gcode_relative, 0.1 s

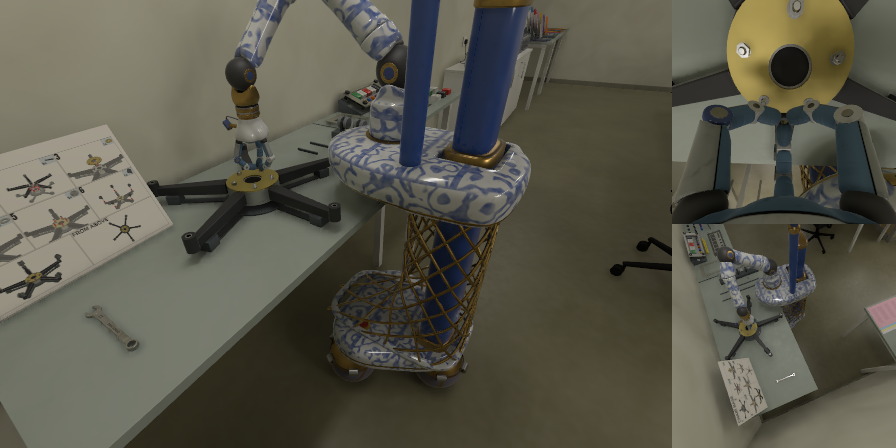R 351 263 896, 0 -1 -100, -43 -90 1, 9, tips 0 -13 131, 11 6 132, -10 6 132. Base. Camera -352 842 1296, 50 -66 -56, -81 -58 -3

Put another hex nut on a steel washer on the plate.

G91 G1 X-2.8 Y7.5 Z-7.0 A-0.2 B-0.1 C3.3 S0.0
